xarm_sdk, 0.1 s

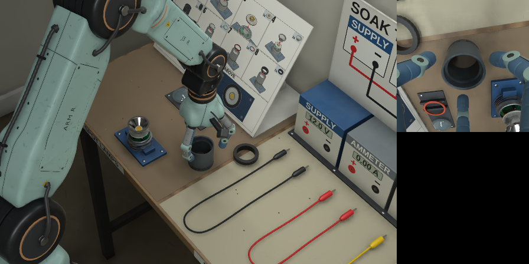R 383 -243 66, 0 0 -100, -12 99 0, 76, tips 0 -46 147, 39 23 147, -40 23 147. Base. Camera -595 -373 1169, 67 9 -73, 14 -99 0
arm.set_servo_cartesian([382.7, -243.0, 66.0, 179.8, 0.1, -173.3])
arm.set_gripper_position(454)
arm.move_thumb(0.0, -46.1, 146.7)
arm.move_index(39.4, 22.7, 146.7)
arm.move_middle(-40.0, 23.2, 146.7)
base.move(0.0, 0.0, 0.0)

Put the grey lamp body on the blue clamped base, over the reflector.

arm.set_servo_cartesian([382.6, -242.8, 55.4, 179.8, 0.1, -173.3])
arm.set_gripper_position(460)
arm.move_thumb(0.0, -46.7, 146.7)
arm.move_index(40.3, 23.6, 146.6)
arm.move_middle(-40.9, 24.1, 146.7)
base.move(-0.2, 0.1, 0.0)
